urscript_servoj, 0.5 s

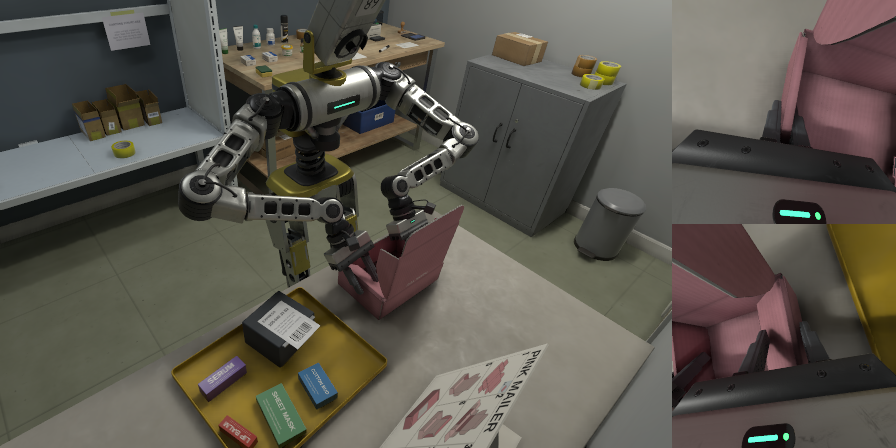R joints 68 62 -94 125 -146 57 -96, 446 -199 922, 58 15 -80, -2 -98 -20, 44. L joints 68 18 -99 107 -151 84 -83, 443 6 889, 58 -1 -81, -1 -100 1, 9. Torso joints 466. Base. Camera 927 -754 1684, -58 53 -62, 65 76 4
servoj([1.1816, 1.0863, -1.6350, 2.1833, -2.5538, 1.0008, -1.6715]) # right
rq_move(154) # right
servoj([1.1823, 0.3078, -1.7243, 1.8593, -2.6299, 1.4660, -1.4527]) # left
rq_move(234) # left
set_torso([0.466])
set_base([0.000, 0.000, 0.0000])

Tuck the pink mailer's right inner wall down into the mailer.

servoj([1.1867, 0.9528, -1.6979, 2.1415, -2.6420, 1.2629, -1.7122]) # right
rq_move(235) # right
servoj([1.1740, 0.3137, -1.7291, 1.8542, -2.6351, 1.4432, -1.4515]) # left
rq_move(238) # left
set_base([0.000, 0.000, -0.0002])
